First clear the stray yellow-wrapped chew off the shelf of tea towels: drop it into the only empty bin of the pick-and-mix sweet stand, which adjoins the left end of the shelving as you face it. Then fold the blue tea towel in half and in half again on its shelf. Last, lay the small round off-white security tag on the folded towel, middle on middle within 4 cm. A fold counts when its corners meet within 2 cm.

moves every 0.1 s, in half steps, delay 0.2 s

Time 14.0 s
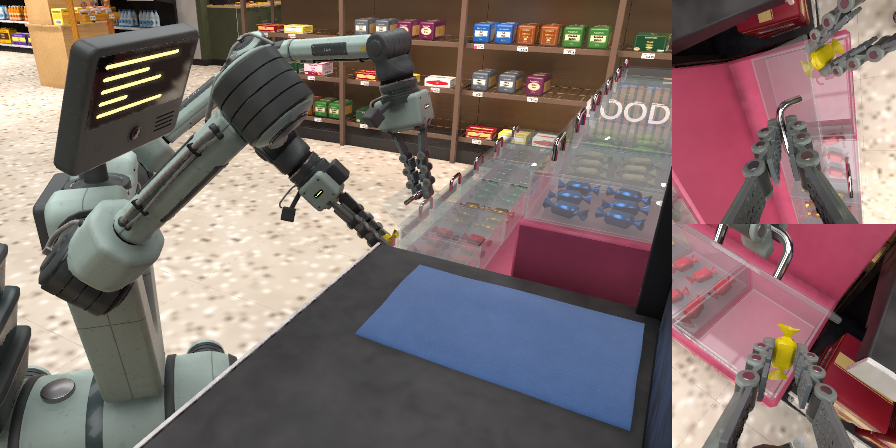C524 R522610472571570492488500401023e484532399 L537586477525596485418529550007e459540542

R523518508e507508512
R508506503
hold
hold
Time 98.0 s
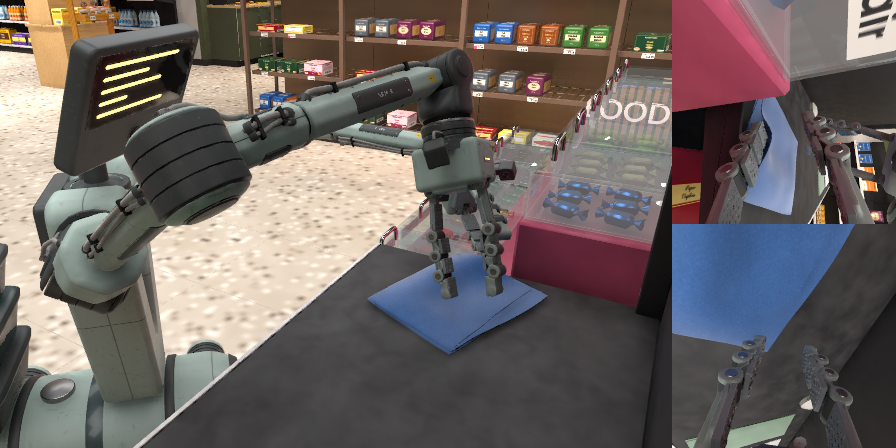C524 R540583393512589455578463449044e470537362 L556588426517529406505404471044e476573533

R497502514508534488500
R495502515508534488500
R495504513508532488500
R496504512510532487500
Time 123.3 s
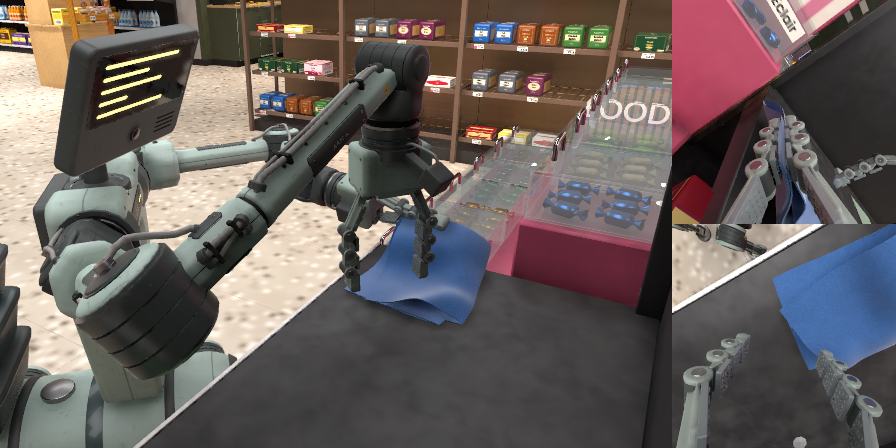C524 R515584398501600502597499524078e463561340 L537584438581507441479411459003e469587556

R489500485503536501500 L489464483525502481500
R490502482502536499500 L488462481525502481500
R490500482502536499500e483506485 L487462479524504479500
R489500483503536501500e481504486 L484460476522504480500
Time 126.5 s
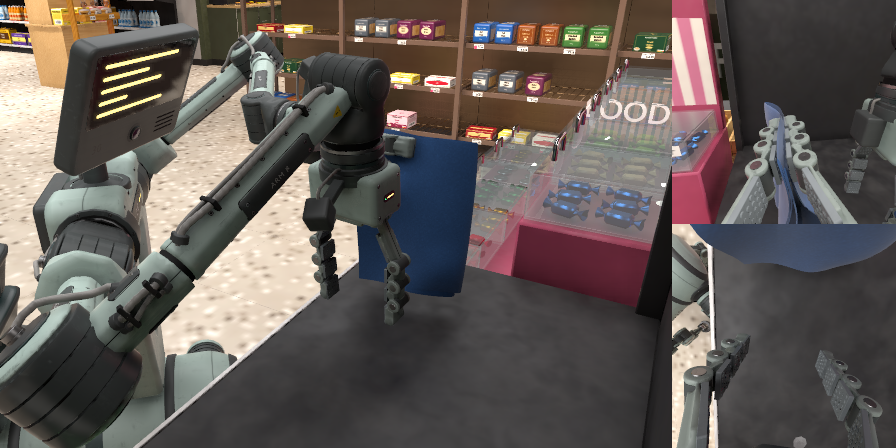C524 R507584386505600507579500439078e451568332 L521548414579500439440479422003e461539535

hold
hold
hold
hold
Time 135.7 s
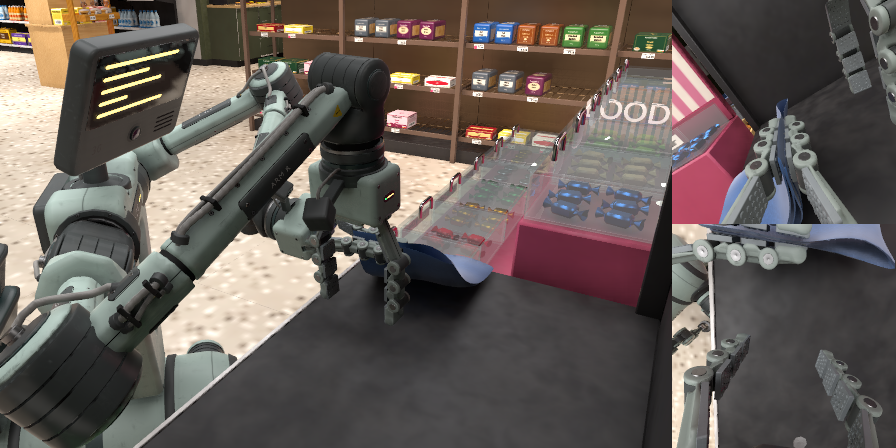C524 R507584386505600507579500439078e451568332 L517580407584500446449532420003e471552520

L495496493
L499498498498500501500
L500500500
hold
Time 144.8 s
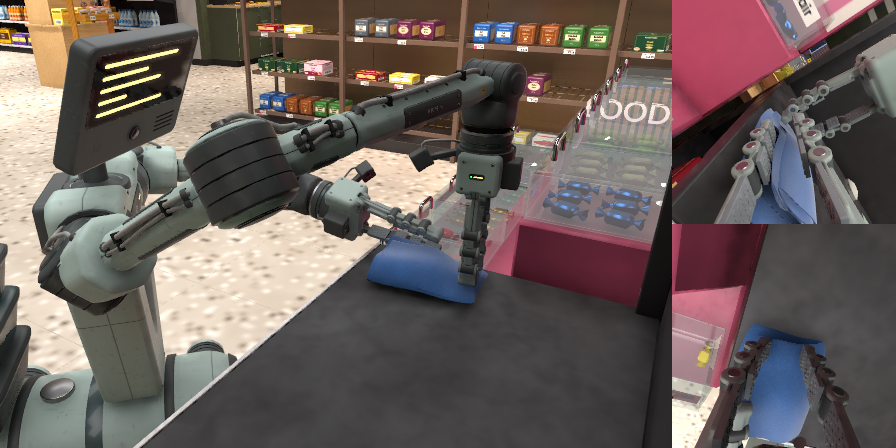C524 R547591417498600497461497408039e480542369 L535590436587517454498407462022e473601546

L511502517
L507502512
L505502507
hold
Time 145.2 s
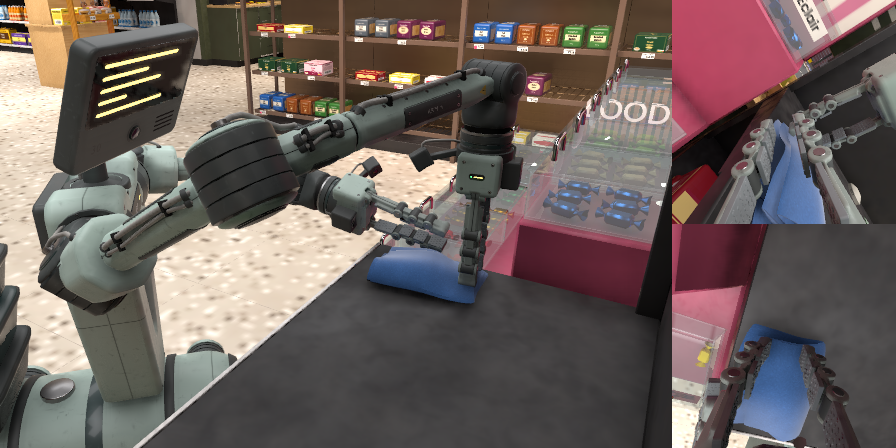C524 R547591417498600497461497408039e480542369 L537590439587517454498407462022e472601549

hold
hold
L500496500503504512500
L499492503505506522500
L496488506508506529500
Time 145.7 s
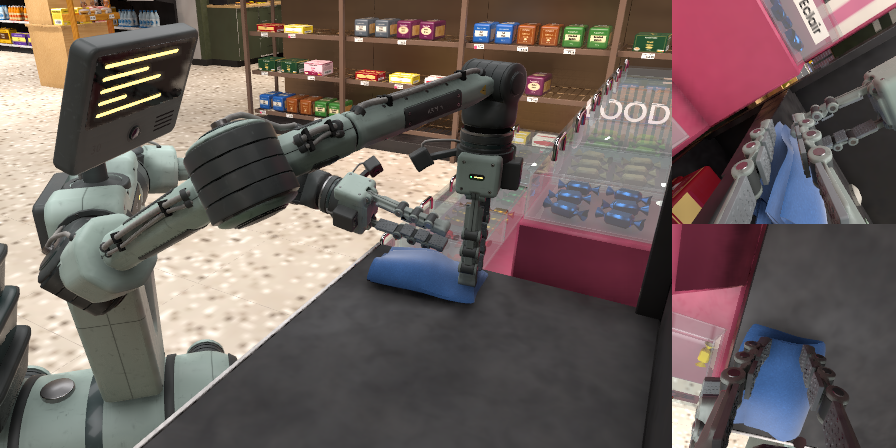C524 R547591417498600497461497408039e480542369 L537590440587518453499407462022e472600550

L493490505509508533500
L496488506508508536500
L496488506508508534500
L493490503506508530500
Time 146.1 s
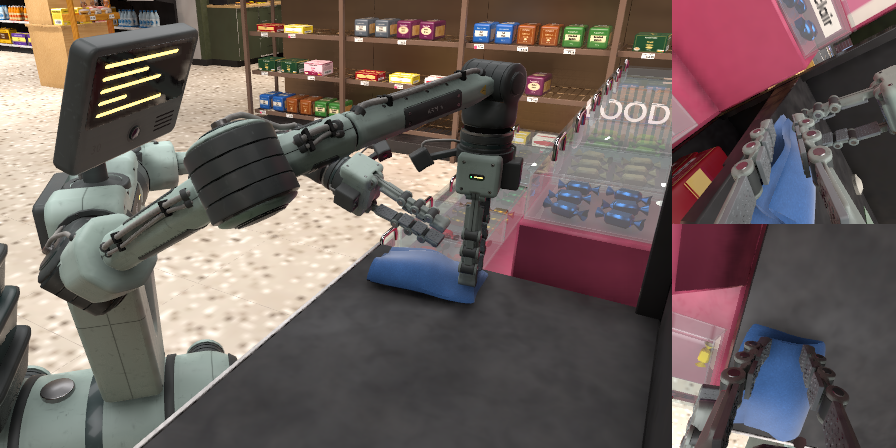C524 R547591417498600497461497408039e480542369 L536588441577540451517412456022e472588550

L492494501506506526500
L491500499505504522500e502472488
L490502498503504518500
L490504498505504517500
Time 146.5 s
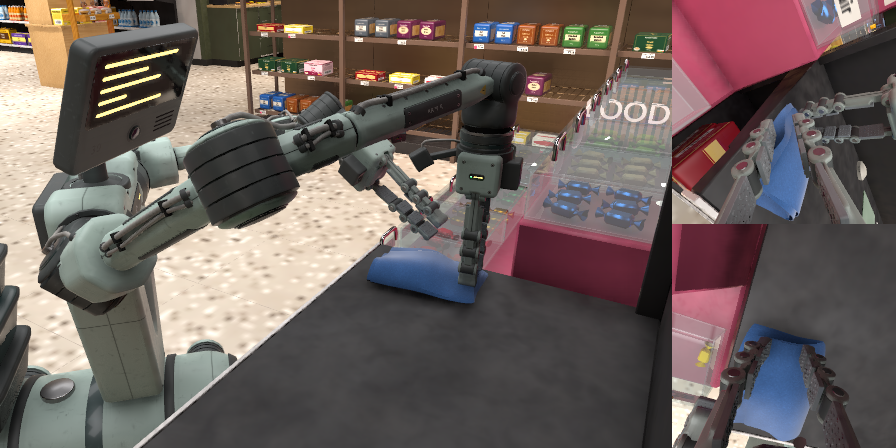C524 R547591417498600497461497408039e480542369 L534586441564557449533419451022e472581548

L490504496505504517500
L490506496503504518500
L490504498503504518500
L490504498504504516500
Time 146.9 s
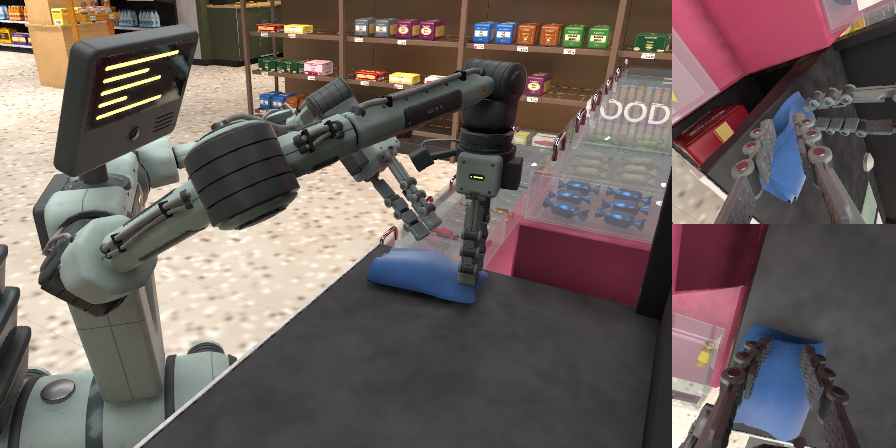C524 R547591417498600497461497408039e480542369 L532587441554567449542426447022e473578546

L492502497504504514500
L495502498
hold
hold
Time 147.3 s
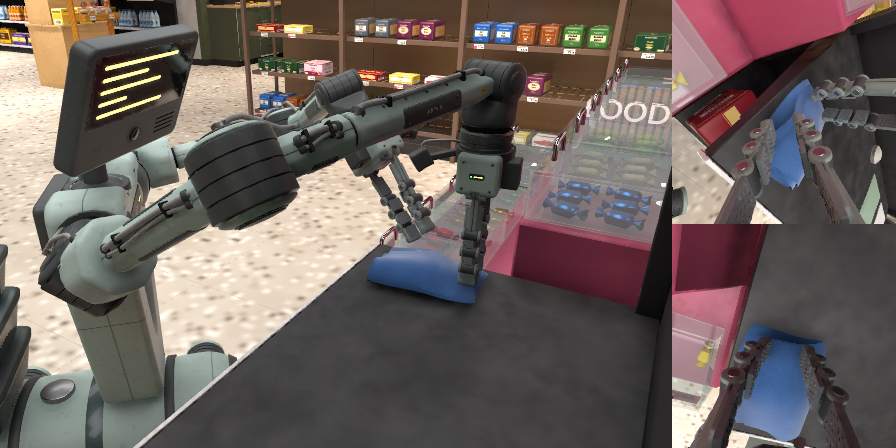C524 R547591417498600497461497408039e480542369 L530587440545574450549433444022e474577543

L503502501501500502500
hold
hold
L504500494500500500522
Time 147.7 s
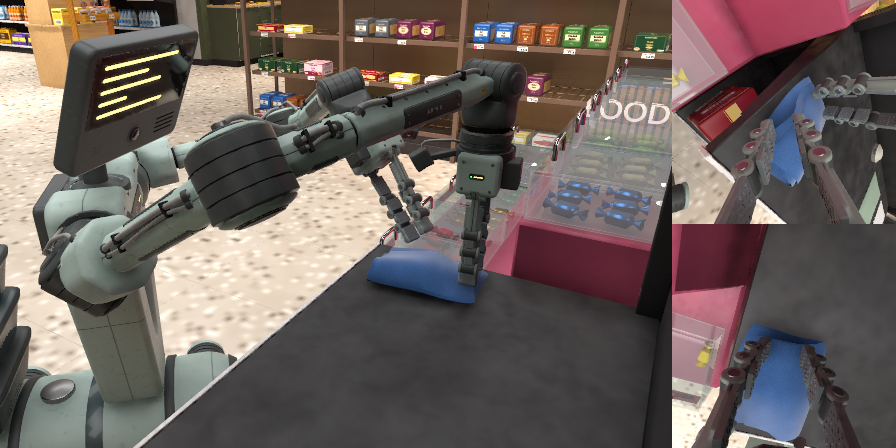C524 R547591417498600497461497408039e480542369 L530587440544574450549433444022e474577543

L506502489
L504506490
L503508492
L503510497
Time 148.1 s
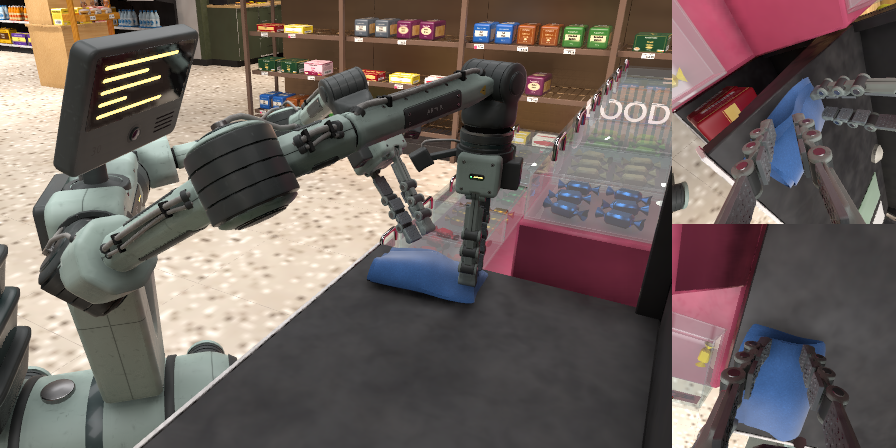C524 R547591417498600497461497408039e480542369 L530587439544574450549433444025e474577541

L502512499
L500512500
L500512500
hold
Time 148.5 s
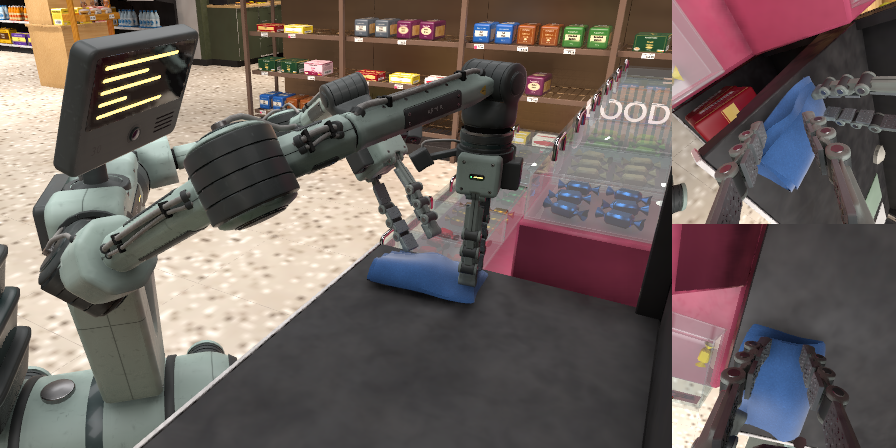C524 R547591417498600497461497408039e480542369 L530589438544574450549433444044e475578541

hold
hold
L497502499
L494502500
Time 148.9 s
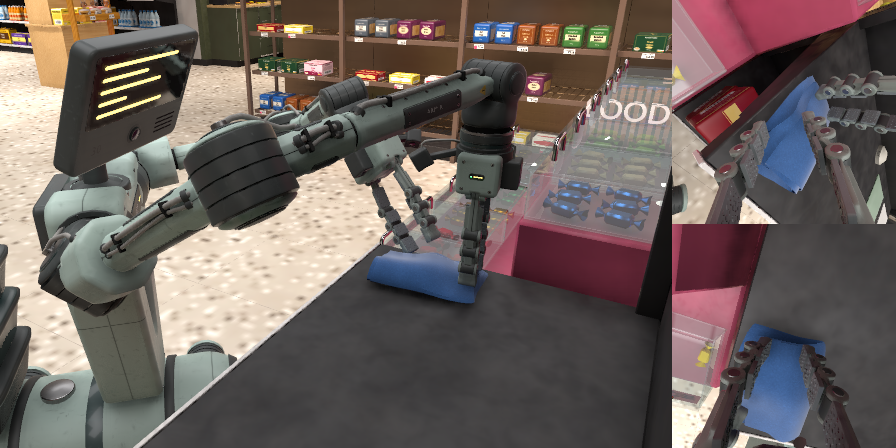C524 R547591417499600497461497408039e480542369 L530590438544574450549433444044e475579542

L492502501
L491502504
L491502504
L493502503
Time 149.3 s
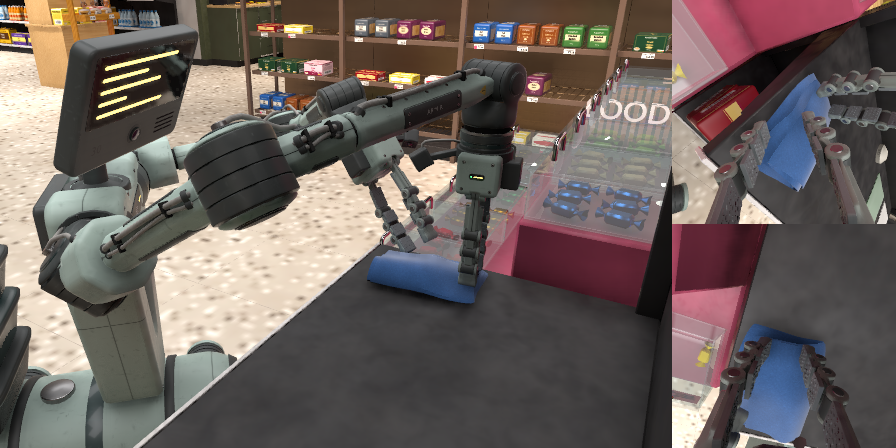C524 R547591417498600497461497408039e480542369 L528590439544574450549433444044e474579543

L496502502
hold
hold
L503488501
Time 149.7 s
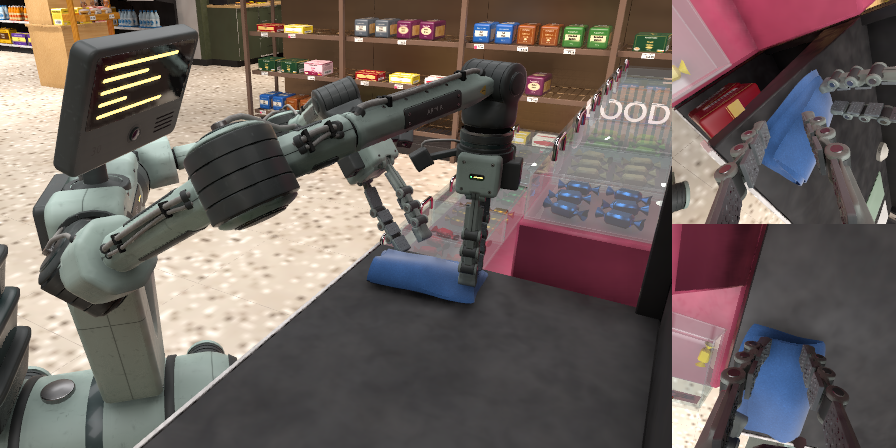C524 R547591417498600497461497408039e480542369 L527591439544574450549433444044e474579543

L503476507
L496470517
L489470531
L479468548
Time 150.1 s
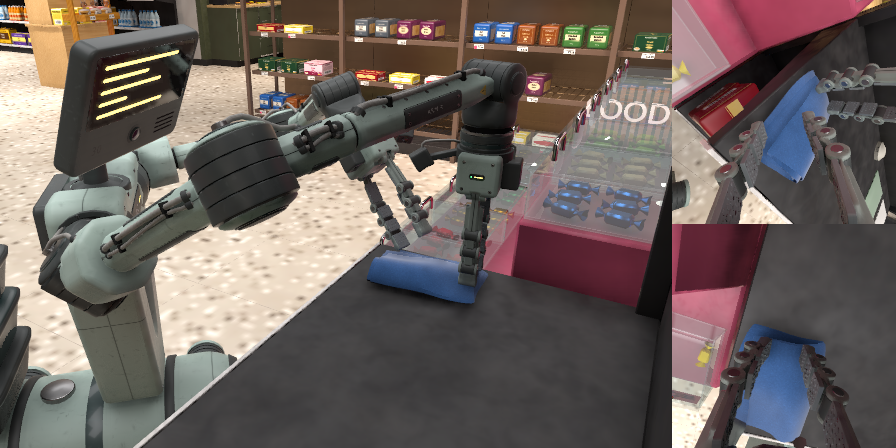C524 R547591417498600497461497408039e480542369 L527586441544574450549433444044e474577544

L471468560e476488551
L470470558e474490552
L474476548e478490540
L487488527
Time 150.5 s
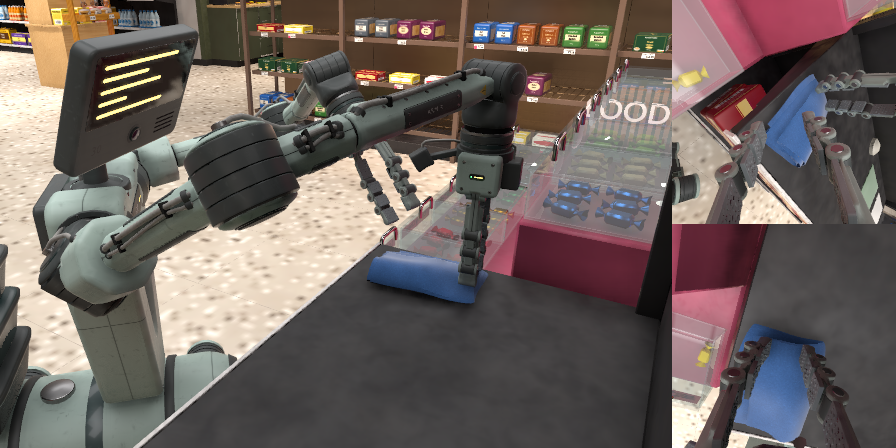C524 R547591417498600497461497408039e480542369 L522580451544574450549433445044e469575554

hold
L502502499
hold
R500502500 L499502498499498498460
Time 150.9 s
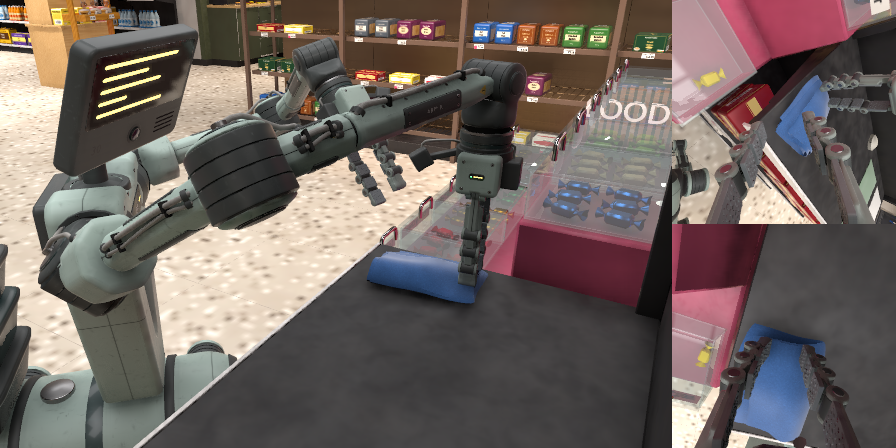C524 R547592417498600497461497408039e480542369 L519577456544574450549433444044e467574557

R501488497 L498506490498492494460
R500470500 L495512483494484492460
R497464514 L492514475492476490500
R492468532500502500500 L491516473491472489500
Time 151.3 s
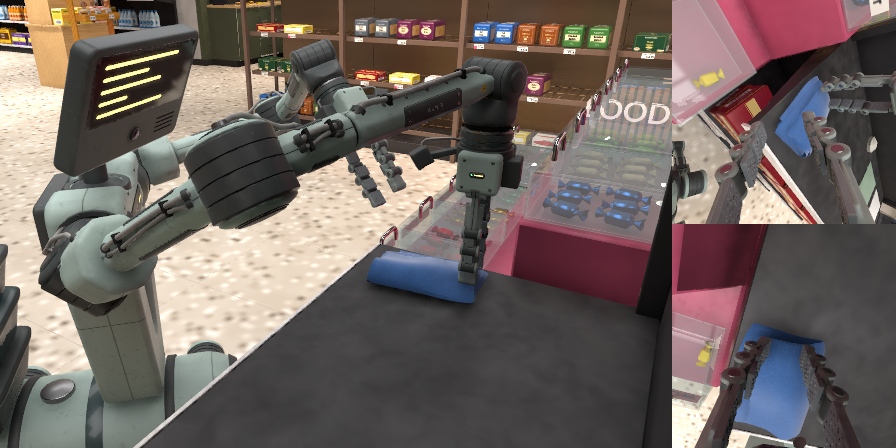C524 R547589417498600497461496408039e480541370 L519578455548572451550431447044e467574557

R486482556500504500500e503478533 L490516472490470487462
R482494575500504500500e506478541 L490516472489470485500
R478502583500504500500e509484542 L488516470491472484500
R480506578500506500500e510488539 L489516470492472486500
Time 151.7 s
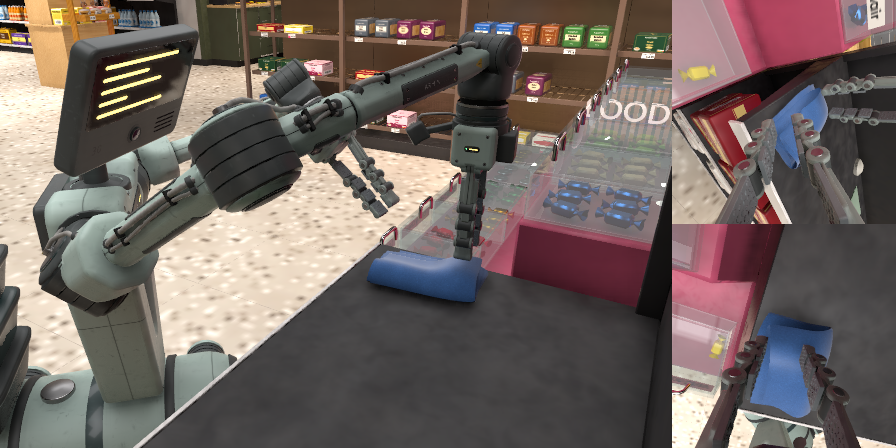C524 R545584426498600497460496409040e481537377 L517582449565564458552423464006e469572553

R487514553e508494525 L491520469491476489500
R491524530e505502507 L494524470492482492500
R492530512e502508495 L498528470497490497500
R495528504e502508490 L504528472
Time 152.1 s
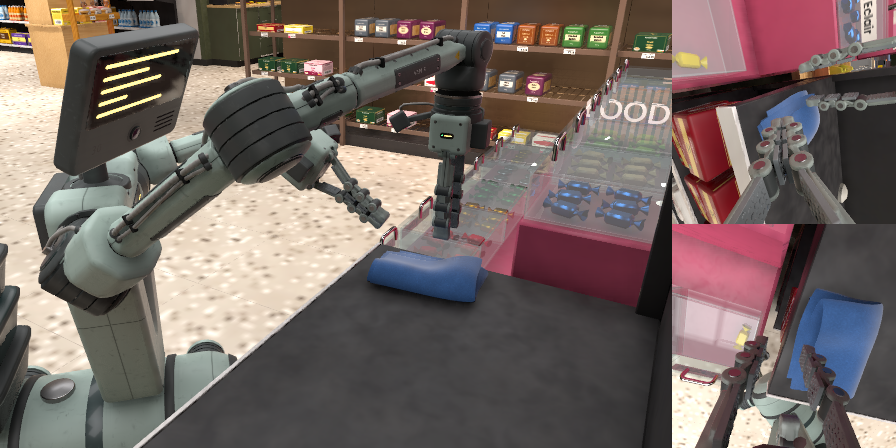C524 R541586440498600496457496410040e482536383 L515586442578554468550416479000e473571544

R498518501e501506493 L502518484500500500500
L500506496
hold
hold
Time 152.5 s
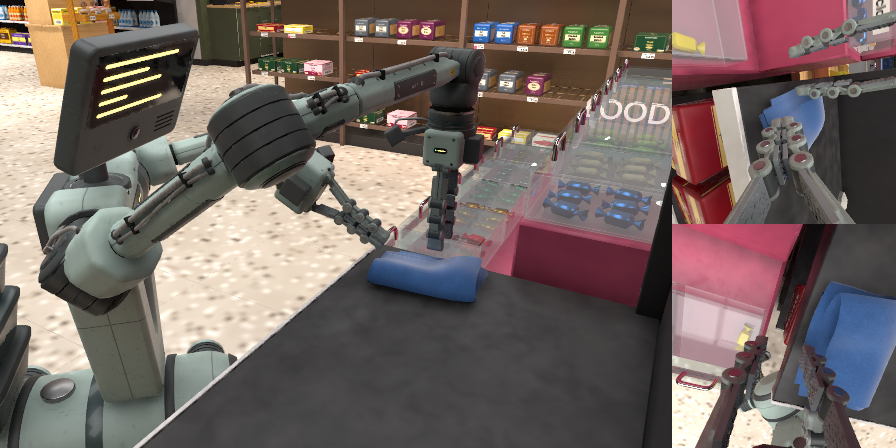C524 R540591442498600497457496410040e483537382 L515590438579553470550415481000e474572539

R500506500 L504508498
R500512500 L507516497
R502516499 L506516498
R502516499 L502512499
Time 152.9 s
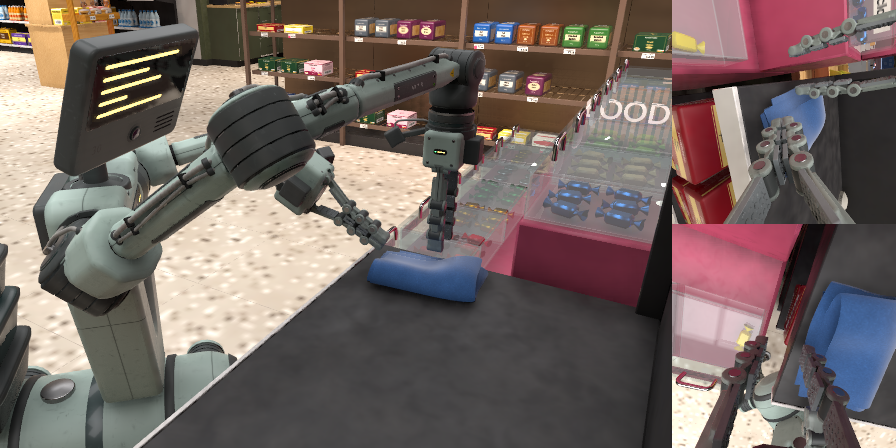C524 R540592442498600497457496410040e483538382 L516592437579553470550415481000e474573539

R500514500 L500514500
R500514500 L500514500
hold
hold
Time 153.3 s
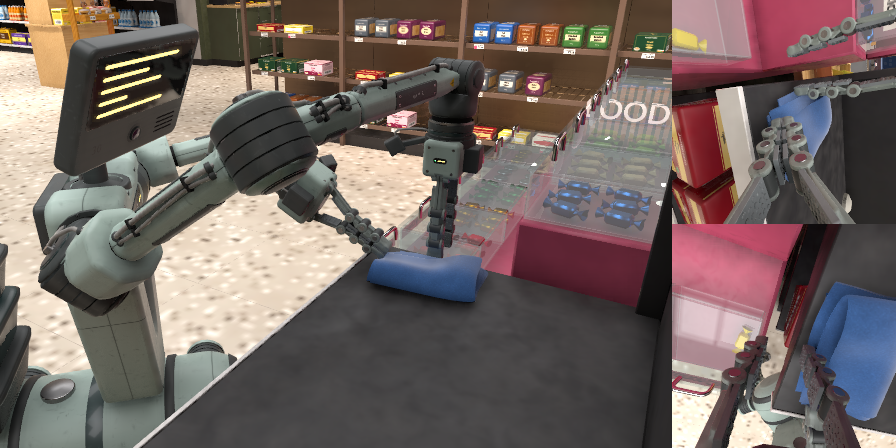C524 R540595442498600497457496410040e484539381 L516595437579553470549415481000e475575539

hold
hold
R494504502
R491504504
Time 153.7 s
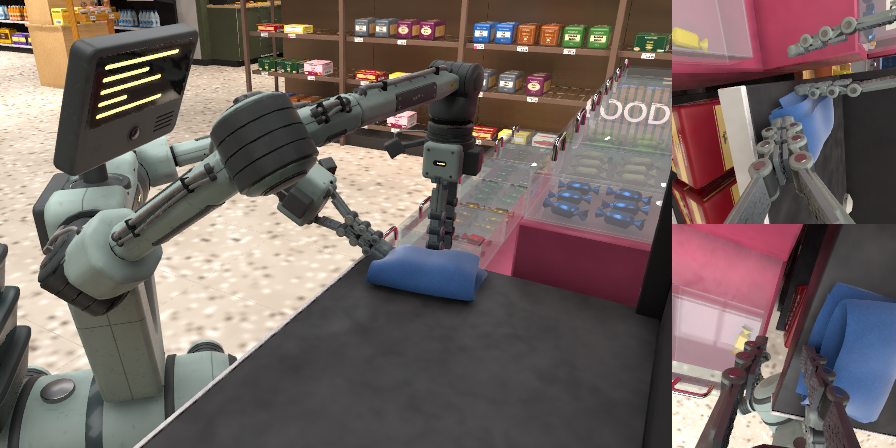C524 R540595442498600497457496410040e484539381 L516595437580553470549415481000e475575540

R489504505
R489504505
R487504505
R488504507
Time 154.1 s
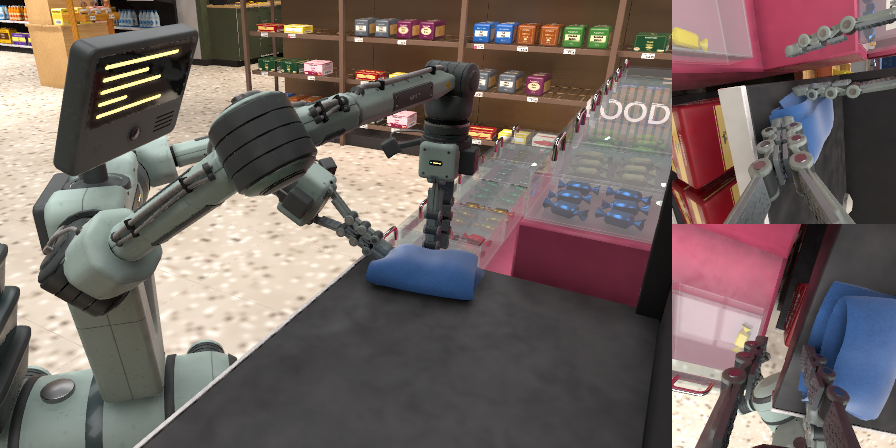C524 R538595442498600496457496410040e483538381 L516595437580553470549415481000e475575540

hold
hold
hold
R498496501
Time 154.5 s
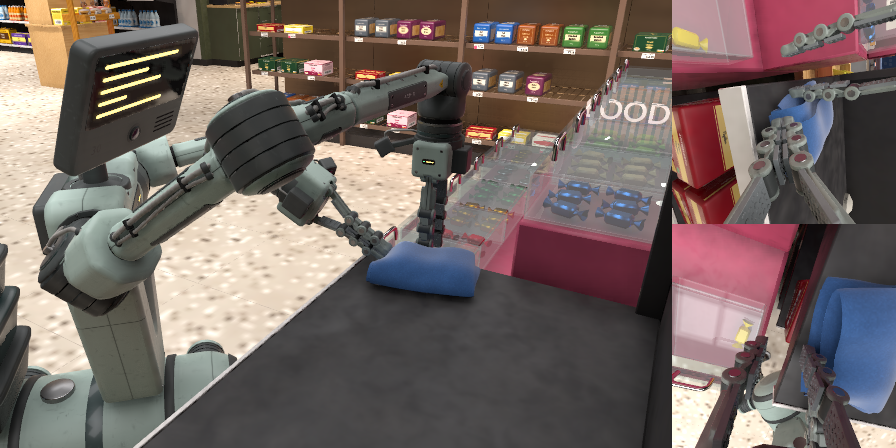C524 R536595443498600496457496410040e483538380 L516595437579553470549415481000e475575540

R500486500
R501476502e493488505
R502470504e493486509
R502462504e494488511
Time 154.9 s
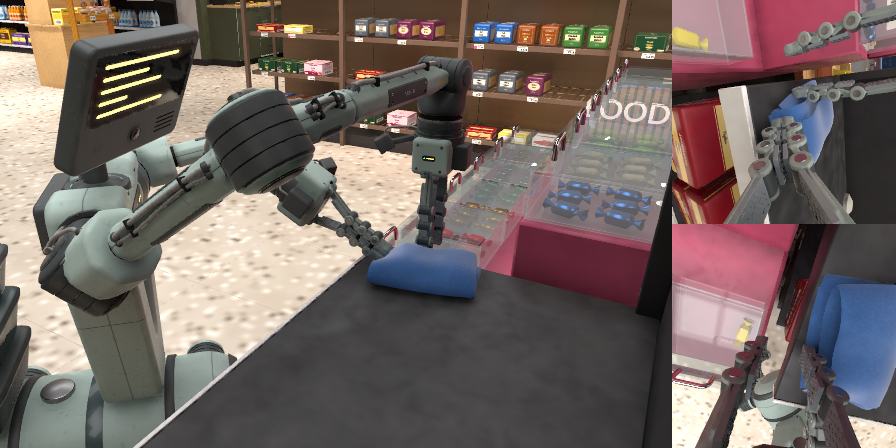C524 R536592443498600497457496410040e482537381 L516595437579553470549415481000e475575540

R502462504e494488511
R501476502
R502492499
L502504499
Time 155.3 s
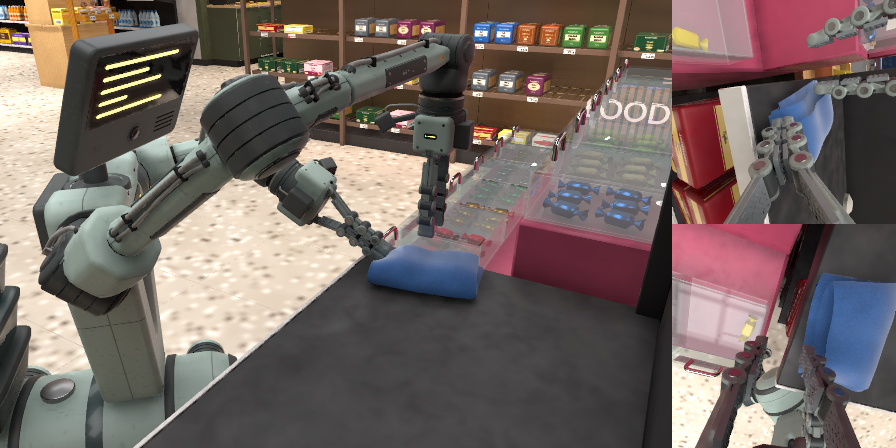C524 R537585444498600497457496410040e481534383 L516595437579553470549415481000e475575540

hold
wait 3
L500496500
L500492500
L500488500
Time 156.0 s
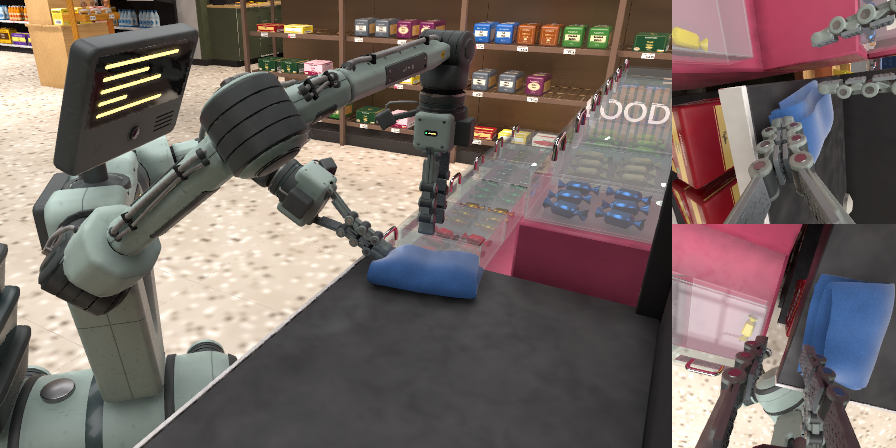C524 R537585444498600497457496410040e481534383 L516595437579553470549415481000e475575540

L496484502
L489480505
L482476508
L476474510
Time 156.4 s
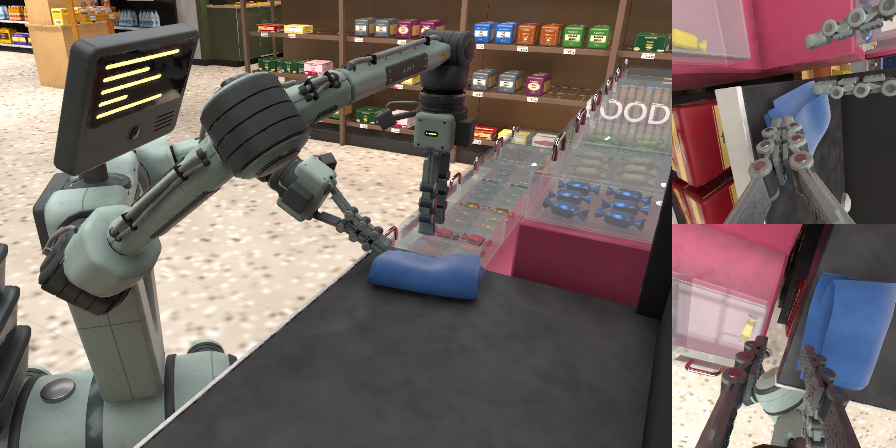C524 R537585444498600497457496410040e481534383 L515592437579553470550415481000e474573540

L476478510
L485488506
L496496502
hold
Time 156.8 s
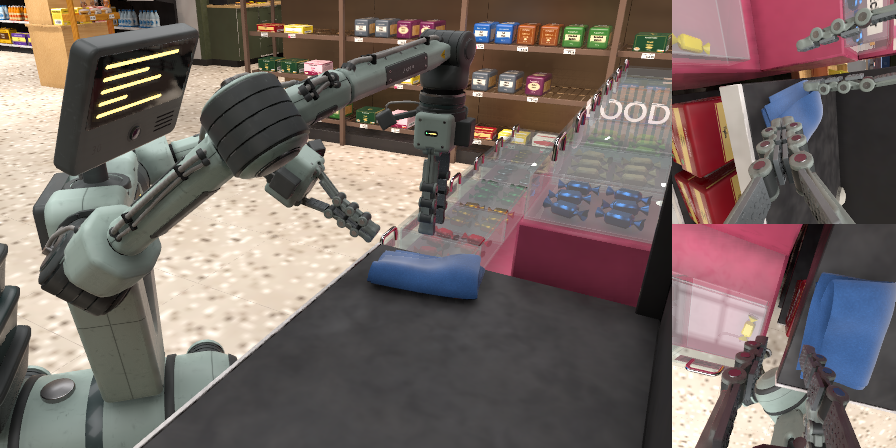C524 R537585444498600497457496410040e481534383 L510587440579553470549415481000e473570541

hold
R509516496500496500500 L508510488500498500500
R518530492500492500500 L516520476
R518534490500494500500 L517524473500498500500
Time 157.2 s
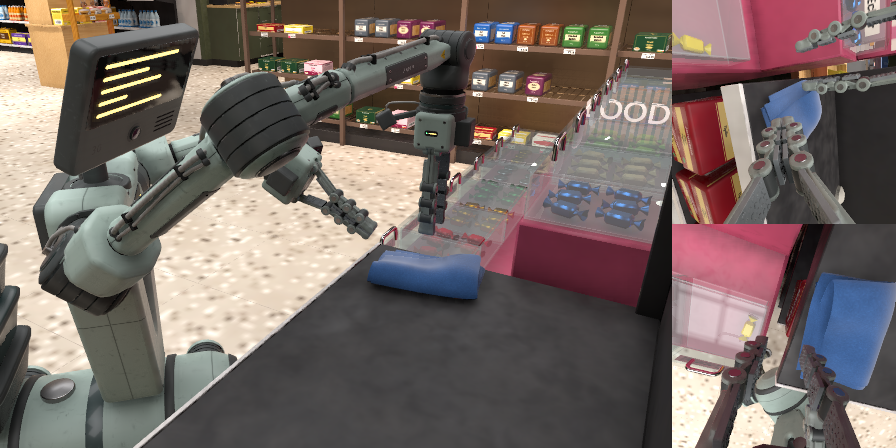C524 R537586444498600497458496409040e482535383 L511587439580553470550415482000e474570540

R508526494500496500500 L513520479
R504518498 L506518489
R502518499 L504518494
R500518500 L502518499
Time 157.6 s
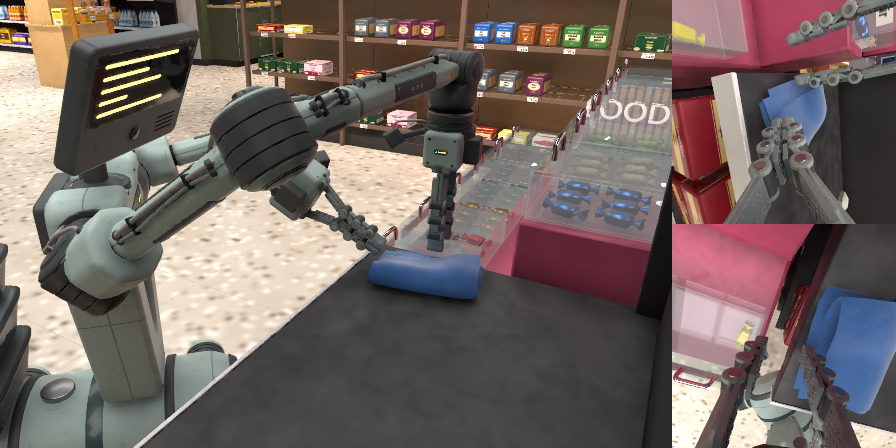C524 R540592442498600497461496408040e484538382 L514592434580553471550415482000e475572535

R500516500 L500514500
R500510500 L501508502
hold
hold
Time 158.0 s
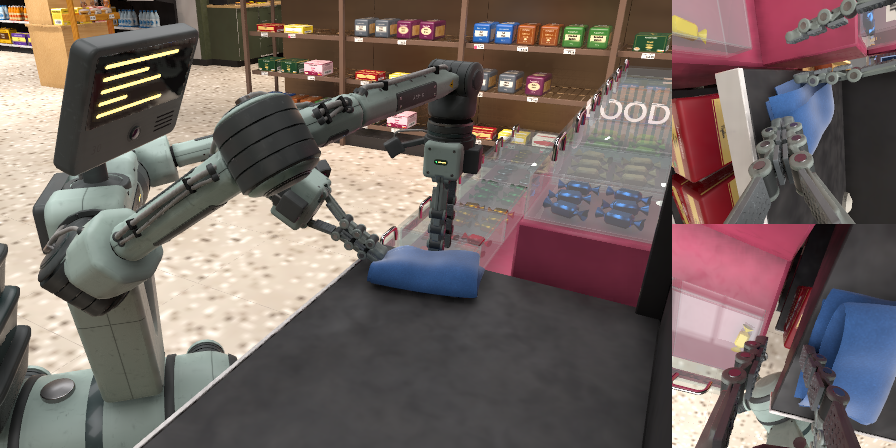C524 R540595442498600496461496408040e484539381 L514595434580553471549415482000e476574535

hold
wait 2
R494506502 L500504500
R491506504
R488506503
